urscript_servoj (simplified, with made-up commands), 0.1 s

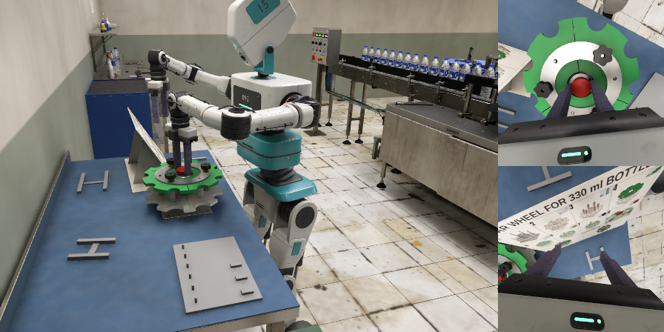R joints 110 78 -86 114 -76 110 79, 360 -380 257, 0 0 -100, -64 -77 0, 98. L joints 92 13 -86 96 92 -94 -81, 416 -1 153, 0 0 -100, -29 96 0, 46. Torso joints 402. Base. Camera 897 1263 699, -48 -79 -37, -86 52 1
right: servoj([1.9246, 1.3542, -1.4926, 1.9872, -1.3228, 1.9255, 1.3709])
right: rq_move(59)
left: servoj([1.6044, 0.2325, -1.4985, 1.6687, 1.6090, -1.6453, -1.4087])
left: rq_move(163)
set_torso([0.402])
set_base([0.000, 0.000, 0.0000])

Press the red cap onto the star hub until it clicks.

right: servoj([1.9232, 1.3520, -1.4937, 1.9836, -1.3240, 1.9246, 1.3691])
left: servoj([1.5931, 0.2321, -1.5058, 1.6676, 1.5969, -1.6364, -1.4103])
left: rq_move(183)
set_base([0.000, 0.000, 0.0003])
